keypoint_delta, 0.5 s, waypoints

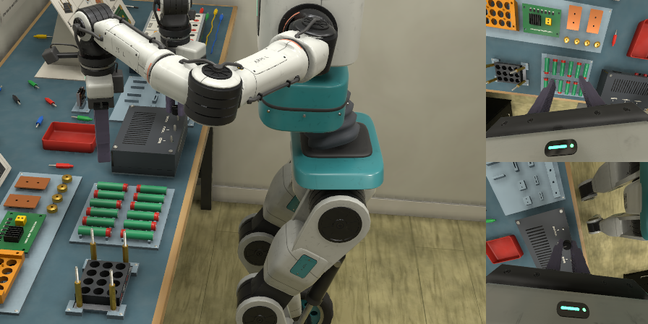R -119 870 1622, 1 100 1, 89 0 -45, 20. L -245 823 1365, 0 100 0, -20 0 98, 60. Base. Camera 984, 2 53 85, 100 -4 0

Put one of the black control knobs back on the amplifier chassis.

R495513436516499488482499506 L500500500500500500500500500 B500500500
